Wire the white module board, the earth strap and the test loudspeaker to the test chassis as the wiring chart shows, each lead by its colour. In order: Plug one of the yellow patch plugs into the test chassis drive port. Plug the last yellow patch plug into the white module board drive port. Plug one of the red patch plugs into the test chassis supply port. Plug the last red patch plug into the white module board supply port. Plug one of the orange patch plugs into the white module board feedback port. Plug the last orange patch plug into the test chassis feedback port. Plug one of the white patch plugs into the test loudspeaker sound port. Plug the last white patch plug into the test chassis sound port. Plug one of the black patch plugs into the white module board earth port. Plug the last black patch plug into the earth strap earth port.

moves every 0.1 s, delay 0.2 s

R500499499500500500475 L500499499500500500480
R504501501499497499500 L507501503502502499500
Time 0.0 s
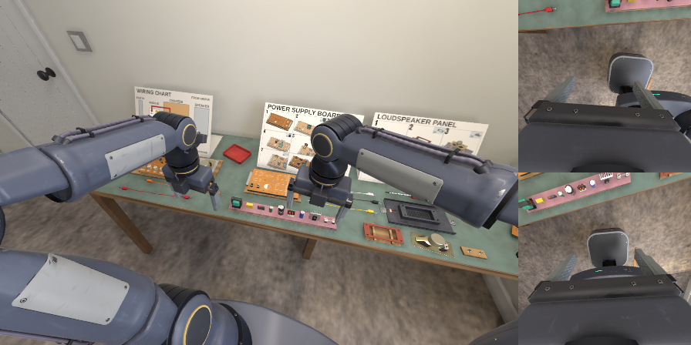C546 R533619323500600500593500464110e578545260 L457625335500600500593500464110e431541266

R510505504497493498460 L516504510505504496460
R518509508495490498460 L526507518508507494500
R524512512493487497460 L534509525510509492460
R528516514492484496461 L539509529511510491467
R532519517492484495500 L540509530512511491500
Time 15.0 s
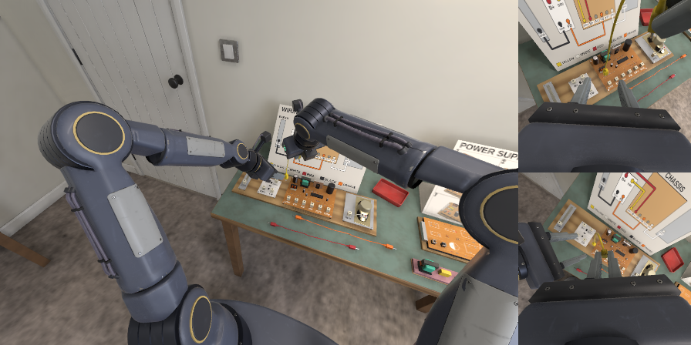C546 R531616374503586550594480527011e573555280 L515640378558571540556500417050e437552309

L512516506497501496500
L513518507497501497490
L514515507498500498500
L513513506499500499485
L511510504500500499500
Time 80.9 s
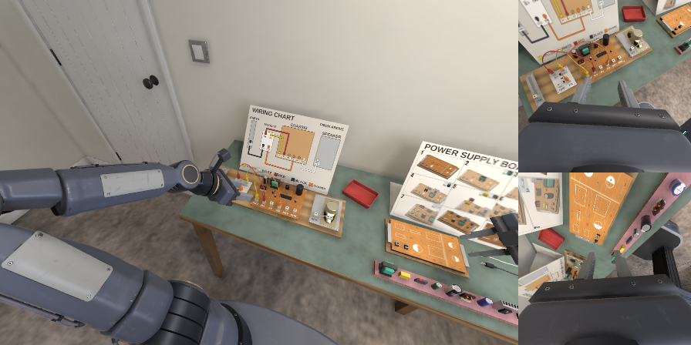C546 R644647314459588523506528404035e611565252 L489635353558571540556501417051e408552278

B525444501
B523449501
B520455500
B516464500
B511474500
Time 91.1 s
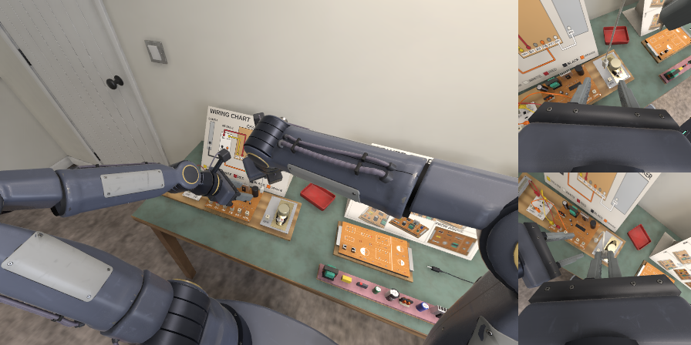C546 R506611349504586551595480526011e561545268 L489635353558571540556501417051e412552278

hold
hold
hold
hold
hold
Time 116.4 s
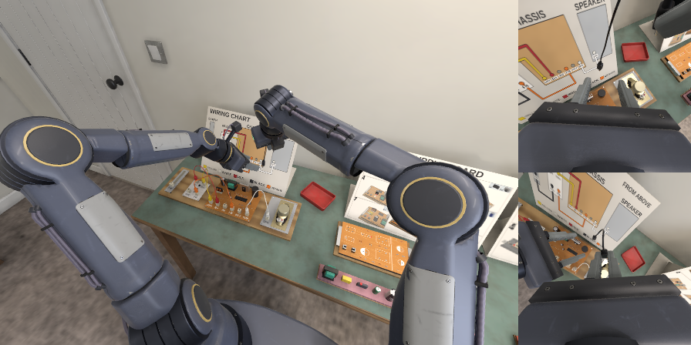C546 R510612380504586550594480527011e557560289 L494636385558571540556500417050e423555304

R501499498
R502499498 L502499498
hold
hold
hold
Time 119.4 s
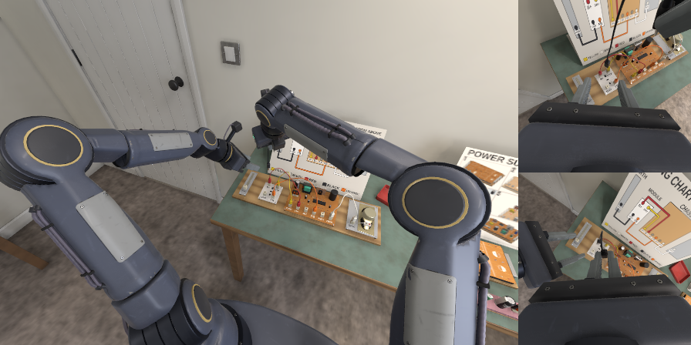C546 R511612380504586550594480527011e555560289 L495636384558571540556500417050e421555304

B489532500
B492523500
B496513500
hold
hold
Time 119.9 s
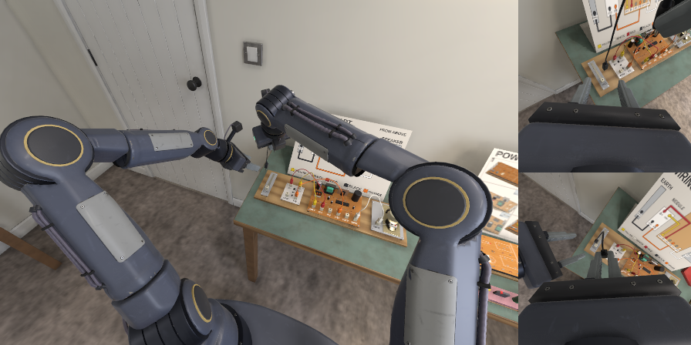C546 R511612380504586550594480527011e558560289 L495636384559571540556500417050e424555304

hold
hold
R499499499
R501499499
hold
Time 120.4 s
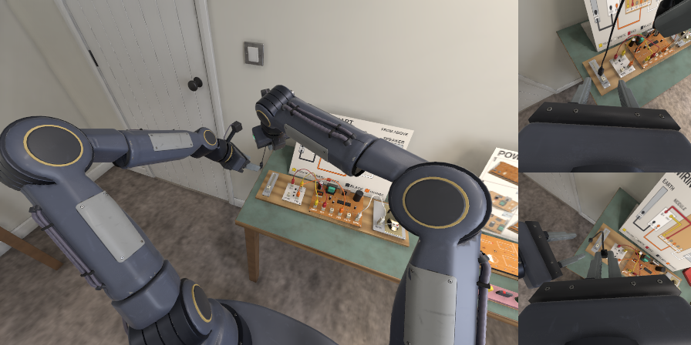C546 R510612380504586550594480527011e557560289 L494636385558571540556500417050e423555304

hold
hold
hold
hold
hold
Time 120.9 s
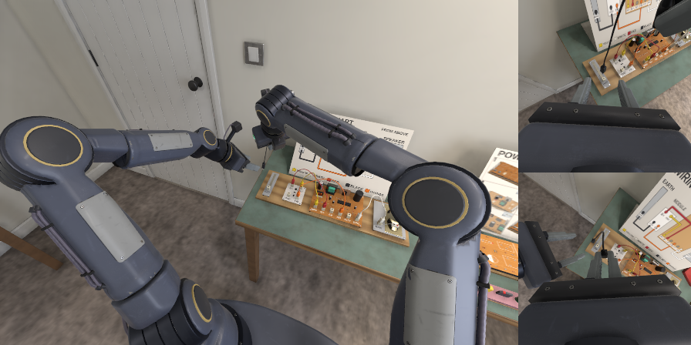C546 R511612380504586550594480527011e557560289 L494636385558571540556500417050e423555304

hold
hold
hold
hold
hold
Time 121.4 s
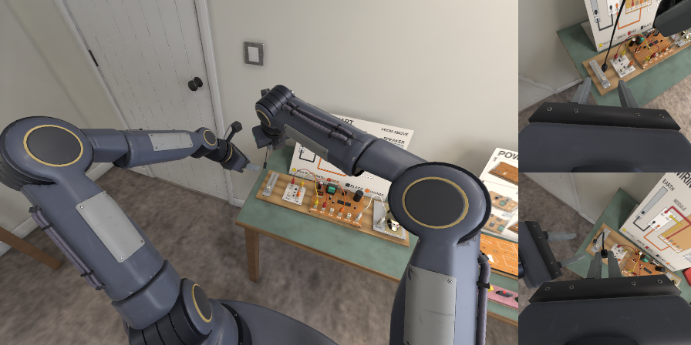C546 R511612380504586550594480527011e557560289 L494636385558571540556500417050e423555304

hold
hold
hold
hold
hold
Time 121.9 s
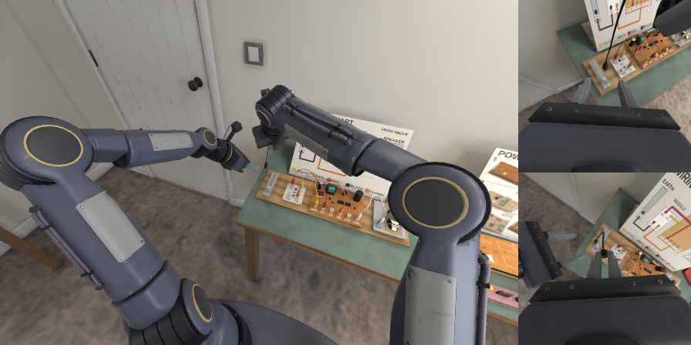C546 R511612380504586550594480527011e557560289 L494636385558571540556500417050e423555304

hold
hold
hold
L507502503500500501500
L513506507499501503497
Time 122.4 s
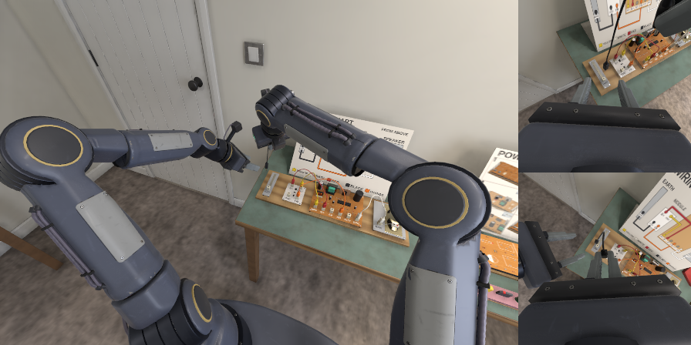C546 R511612380504586550594480527011e557560289 L494636385558571540556500417050e423555304

L518510510498501504507
L520512511498501504490
L518512510
L513512508500500501486
L509511506
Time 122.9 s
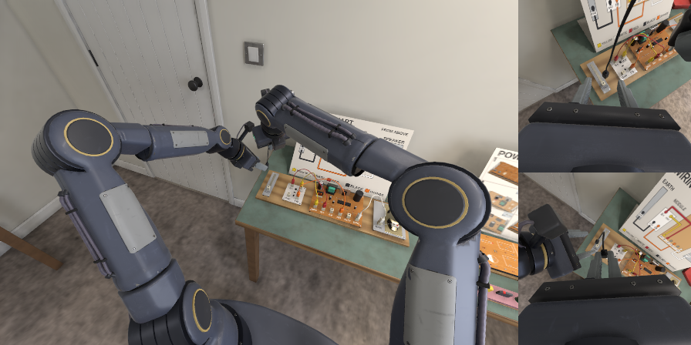C546 R511612380504586550594480527011e557560289 L502641390555575537555501416047e429557312

L508509503
L505504501
hold
hold
L500499498500500500466
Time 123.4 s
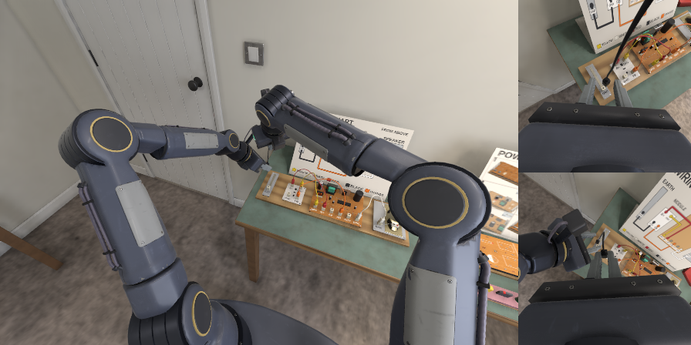C546 R510612380504586550594480527011e557560289 L506646392555575537555501416034e433560318

hold
hold
hold
R501501499 L500499499
R505509500502501502500 L497501499501499500500
R510518501504502504500 L493503499501497499500
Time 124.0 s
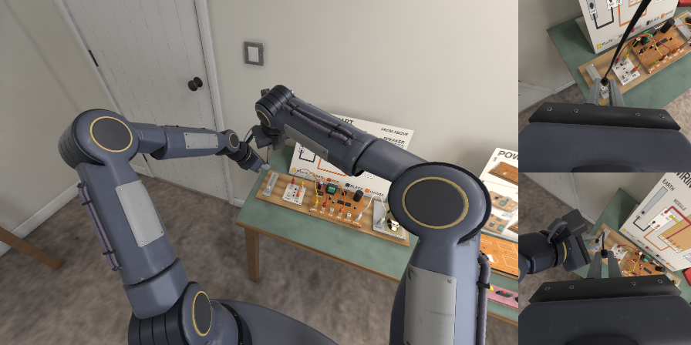C546 R511612380504586550594480527011e557560289 L506646392555575537555501416016e433560318

R515526501506503506500 L489506499501496499500
R517532501507504507500 L486508499501496499500
R519538501508504508500 L484511500501495498500
R518540501508504509500 L483513500501494497500
R520541502509506509500 L485514501502492498500
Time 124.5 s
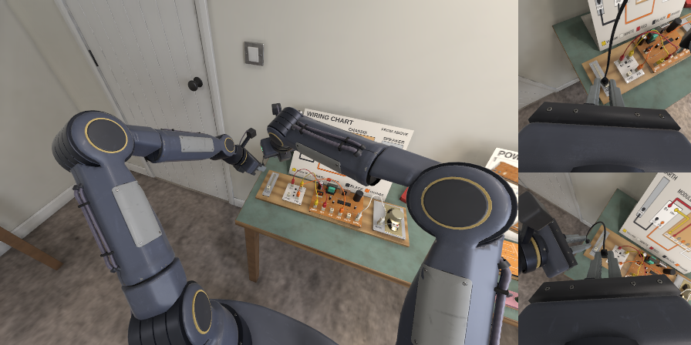C546 R516623381500582557597486521011e563559287 L501648392554574541559501419016e430561317

R520541502508507508500e497502503 L489513501501490499500
R517541500506508506500e487505507 L493510501501490499500
R512540500505510505500e475507510 L496508501501490499500
R508538500503513503500 L498508501500490500500
R508537499501516501500 L501507501500490500500
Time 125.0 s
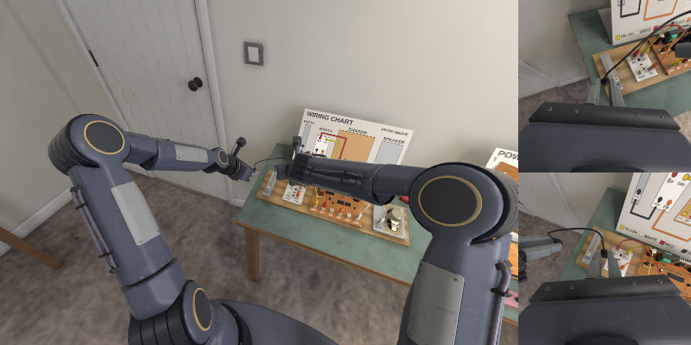C546 R526648383496572569600499507011e560560289 L494656394549571551572500431016e429562318

R508533500501516500500 L502506501500490500500
R506530500501515500500 L502506501500490501500
R504524500500512500500 L503505501500490501500
R502516500500508500500 L503504500500492500500
R501507499 L501502499500495500500
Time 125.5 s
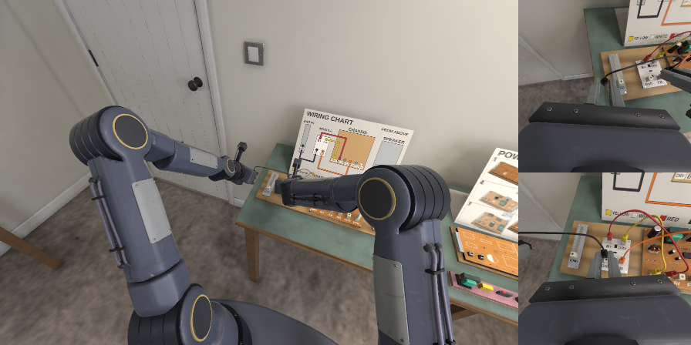C546 R530666383512571570598500482011e550568295 L495660395540571558583500444016e439559320

R500501499
R500499499
hold
hold
hold
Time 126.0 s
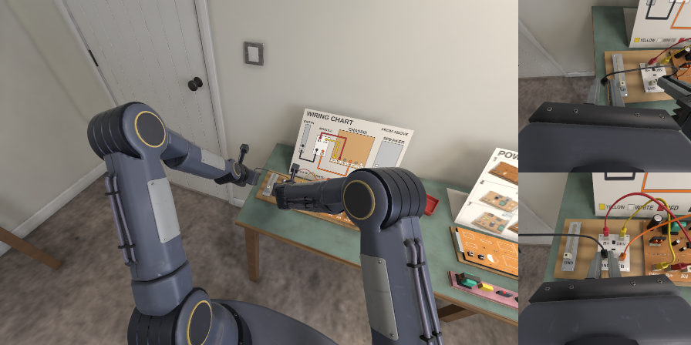C546 R530670384517571569597500475011e547571298 L495661395535571561587500451016e446558320

R500500500
R500501502
R500502501500501500500
R500503499
R500504498
R501505499
R501506499
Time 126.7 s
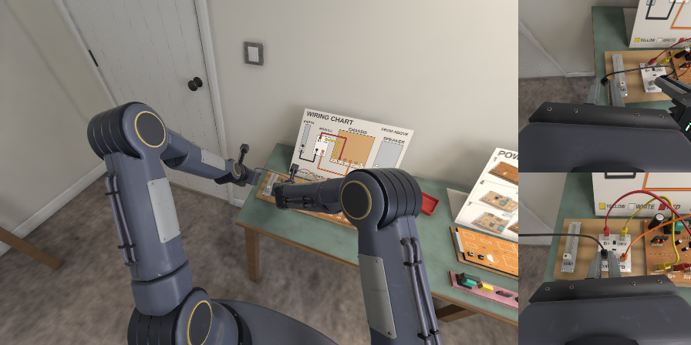C546 R530672385518571568597500475011e547572298 L495661395535571561587500451016e446558320

R501507500
hold
hold
hold
R501506501
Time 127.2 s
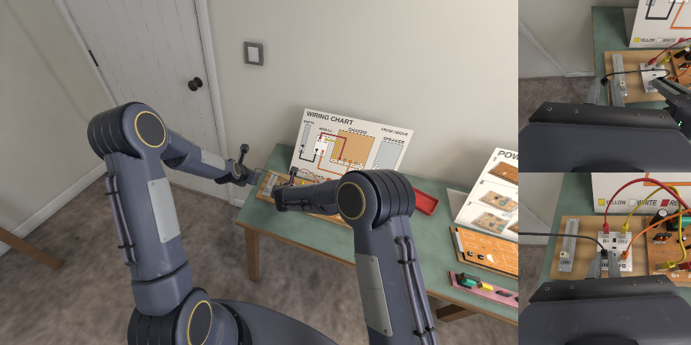C546 R530675385518571568597500474011e546574300 L495661395535571561587500451016e446558320

R501510501
R502511502
R502509503
hold
hold
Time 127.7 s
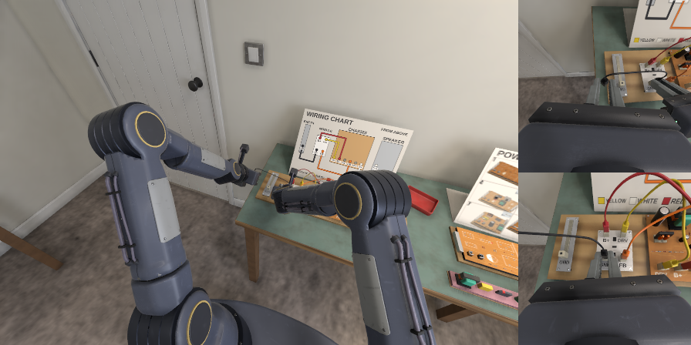C546 R530676385518570569597500474011e545575301 L495661396535571561587500451016e446558321

R501505501
R500502500
R500501500
hold
R500501500
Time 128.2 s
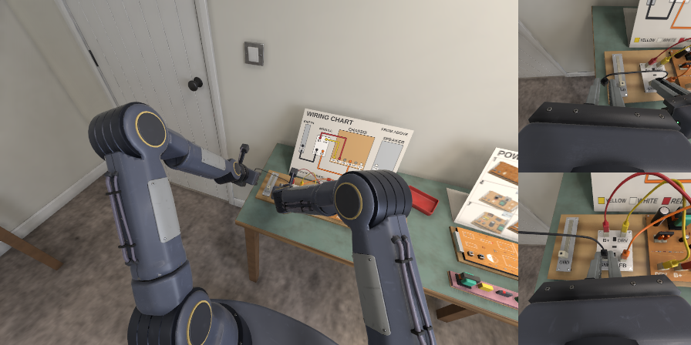C546 R530676385518571569597500474011e545575300 L495661395535571561587500451016e446558321

hold
R500501500500499501515
R500501500500499501509
R500501500500500500500
hold
hold
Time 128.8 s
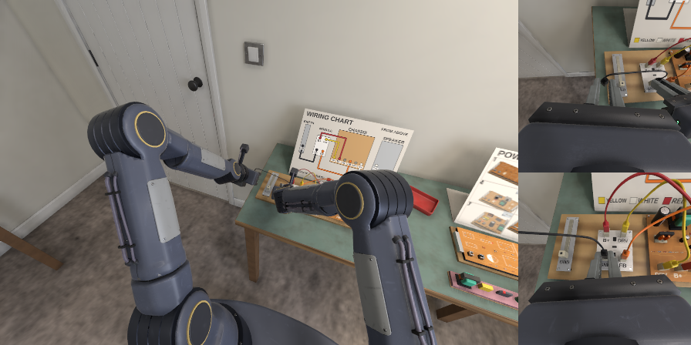C546 R530676385518571569597500475011e546575300 L495661395535571561587500451016e445558320

hold
R500497497
R499491492
R499484486 L502500499
R505477483 L509501497501503500500
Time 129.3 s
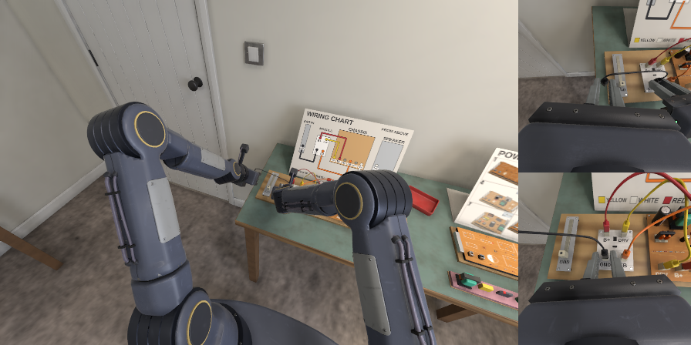C546 R530676384518571568597500475020e545575300 L495661395535571561587500451016e445558320

R514474483 L517503496501506500500
R525475488500501500500 L526506496500509500500
R531478493 L531509496500510500500
R527484496500501500500 L525512497500509500500
R518489497500501500500 L516514499501506500500
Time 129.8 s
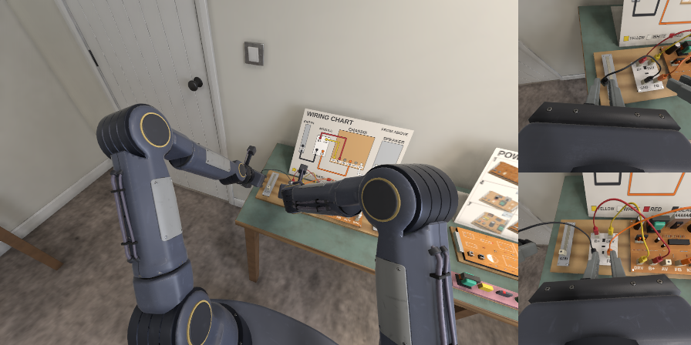C546 R537664377518570569597500474020e551564293 L503664394541571558582500442016e446560323

R508494499 L508514500
R503498499 L503511500500501500500
L501505499
hold
L500499499
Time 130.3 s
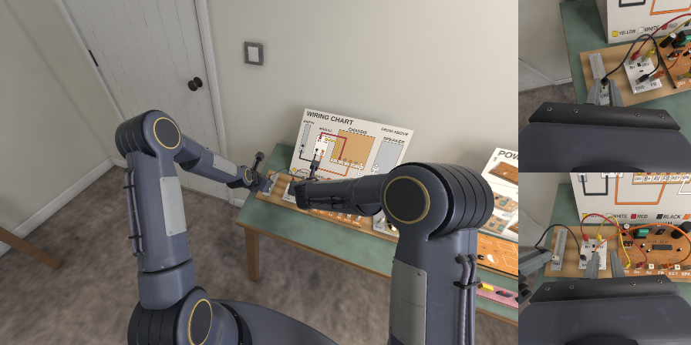C546 R543660377519571568596500473020e556560289 L509671394545571555577501436016e447567330

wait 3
L499500498
L499500497
L499500497
L500500498
L500502499
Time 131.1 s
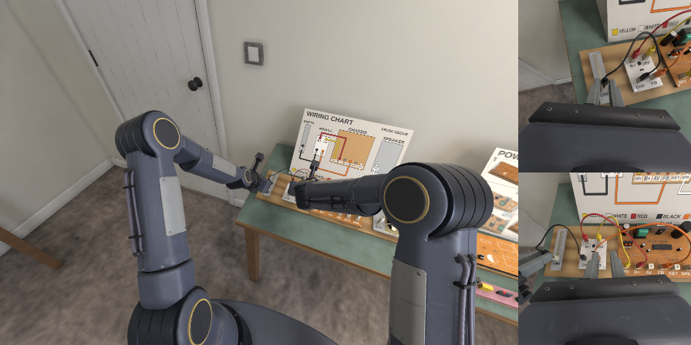C546 R543660377519571568596500473020e556561289 L509671394545571555577501436016e447567330

L500504499
L500505500
L500505500
hold
L500505499
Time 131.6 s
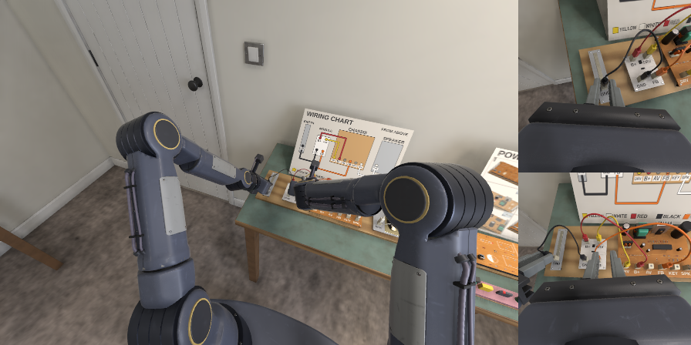C546 R543660377519571568596500473020e556561290 L509672394545570555577501436016e446568331

L500503499
hold
L500501499
L500504499
L500508499
L501510499
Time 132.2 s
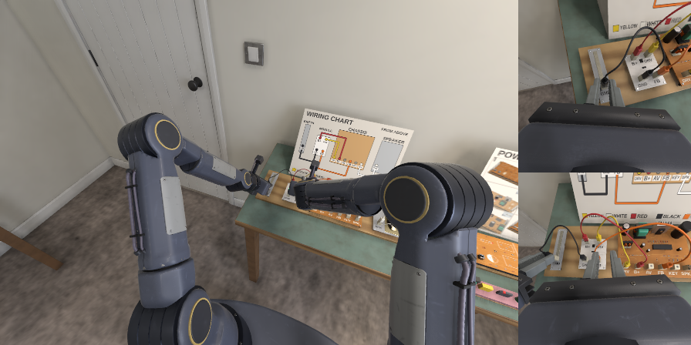C546 R543660377519571568596500473020e556561289 L509674394545570555577500436016e446570332

L501510500
hold
hold
L500503499
L499500497
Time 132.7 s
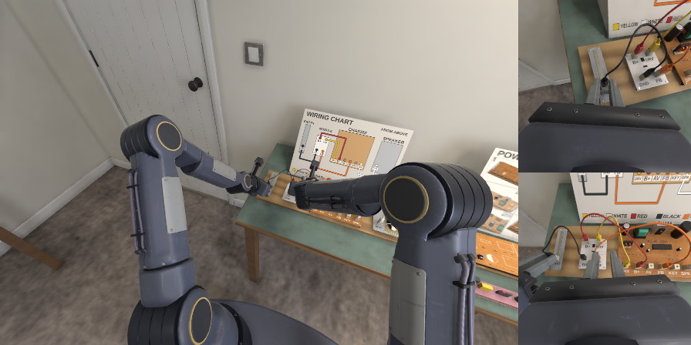C546 R543660377519571568596500473020e556561290 L509676394545570556577501436016e446572333

L499499497
hold
hold
hold
L499499497500500500515
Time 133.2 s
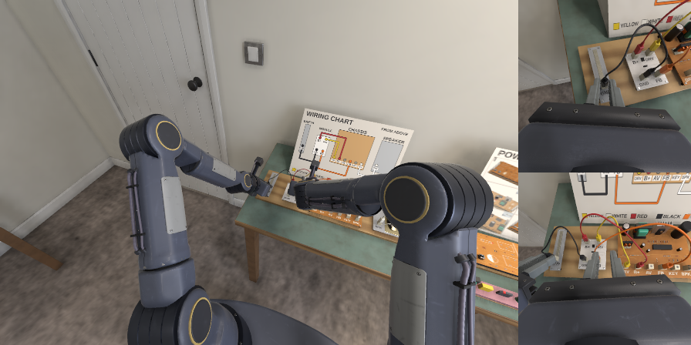C546 R543660377519571568596500473020e556561289 L509675393545570555577501436016e446571332

L499499497500500500509
hold
hold
R501498498500500500517 L500497498
R501491496 L496492494
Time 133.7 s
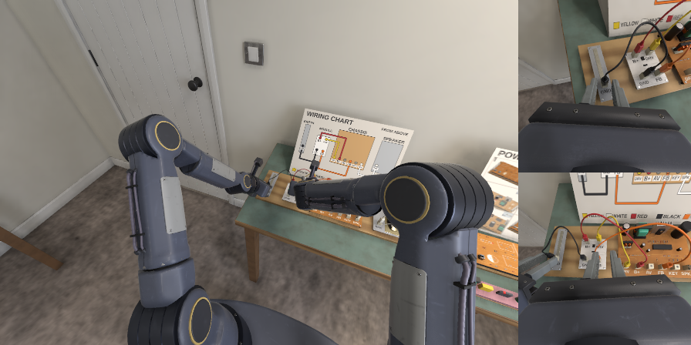C546 R543660377519571568596500473020e556560289 L508676393545570555577501436025e446571332

R501482492500500500533 L491485488
R502473487 L489477485
R504470483500500500530 L489472486
R504475475 L491466490
R504481468 L492459493
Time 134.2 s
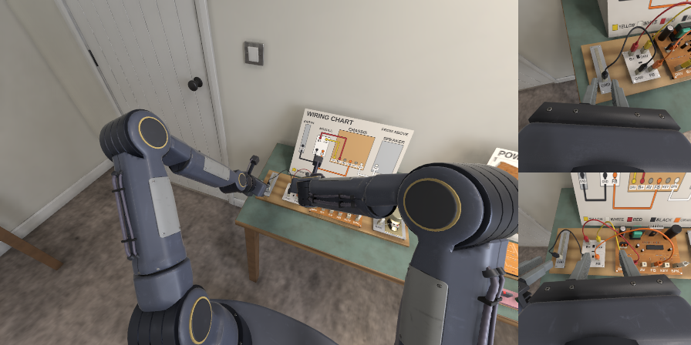C546 R544651373519571568596500473059e558556284 L505668388545570555577501436025e443565327

R505488467 L491456493
R505493471 L487458492500500500523
R504496478 L482469489
R503497486 L479481487500500500540
R502498493 L481490489500500500536
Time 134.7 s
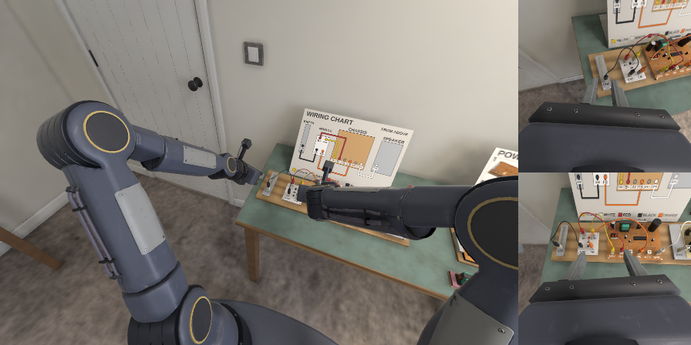C546 R546644358519571568596500474069e562547271 L498647385545570555577501437027e438552310

R501499497 L487495491
hold
L499499498
hold
hold
